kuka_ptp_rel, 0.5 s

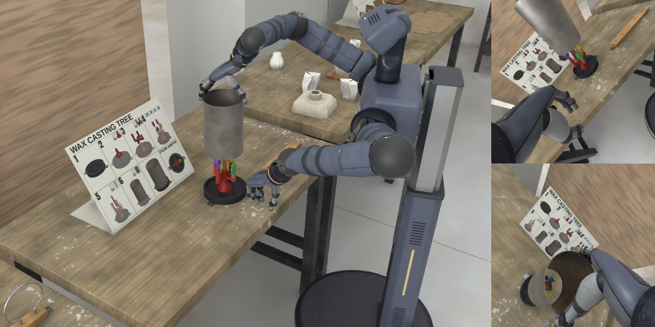R joints 116 6 -88 84 -97 93 -101, 531 65 1150, -7 -1 -100, 100 -4 -7, 96, tips 15 -20 119, 21 118 115, 4 118 120, -12 114 118, -28 110 98. L joints 23 118 -38 143 93 -25 5, 341 301 962, 1 0 -100, -82 57 0, 30, tips 15 -24 124, 24 -69 126, 6 -70 125, -10 -41 66, -21 -39 60. Torso joints 659. Base. Camera 94 1525 1887, 21 -82 -54, -97 -25 0

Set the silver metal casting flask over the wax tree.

R: PTP_REL {A1 -2.94, A2 1.01, A3 -2.25, A4 4.03, A5 -2.62, A6 -2.32, A7 3.34}
R: SET_ring({ring_x -0.9, ring_y -1.9, ring_z 0.0})
L: PTP_REL {A1 0.03, A2 0.03, A3 -0.05, A4 0.01, A5 0.02, A6 0.03, A7 -0.04}
L: GRIP(30.3)
